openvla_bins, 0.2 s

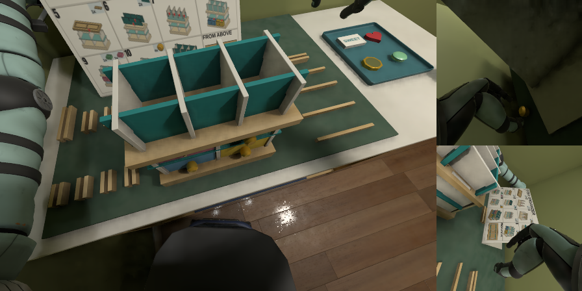R 181 -222 230, 3 -1 100, -93 -37 2, 22, tips 13 15 104, 12 64 105, 5 37 62. L -347 -351 461, 4 15 99, -87 49 -4, 22, tips 12 -15 104, 13 -63 105, 5 -37 63. Base. Camera 1124, -1 -41 -91

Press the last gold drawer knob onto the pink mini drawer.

128 128 128 128 128 128 71 128 128 128 128 128 128 128 128 128 131 125 130 133 131 130 71 128 128 128 128 128 128 128 128 128 128 128 128
